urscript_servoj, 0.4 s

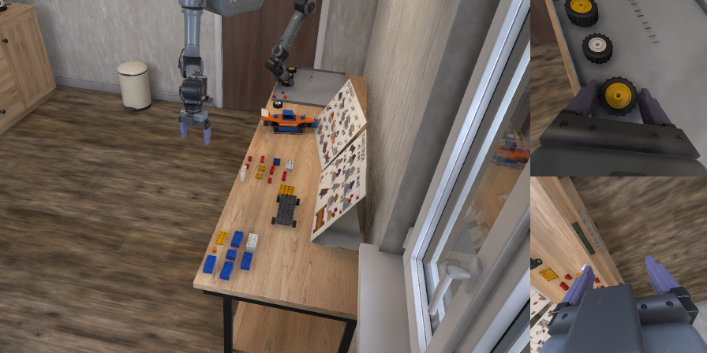R joints 2 8 34 99 18 -106 18, 359 -524 984, 0 0 -100, -94 -34 0, 94. L joints 1 56 -97 92 -3 -80 11, -8 473 785, -2 70 -71, 100 4 1, 74. Torso joints 615. Base. Camera 1478 -1374 1885, -52 59 -61, 73 69 5
servoj([0.0393, 0.1328, 0.5955, 1.7344, 0.3207, -1.8559, 0.3107]) # right
rq_move(0) # right
servoj([0.0169, 0.9813, -1.6957, 1.6043, -0.0460, -1.4010, 0.1847]) # left
rq_move(54) # left
set_torso([0.615])
set_base([0.000, 0.000, 0.0000])

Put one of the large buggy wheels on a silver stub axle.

rq_move(111) # left
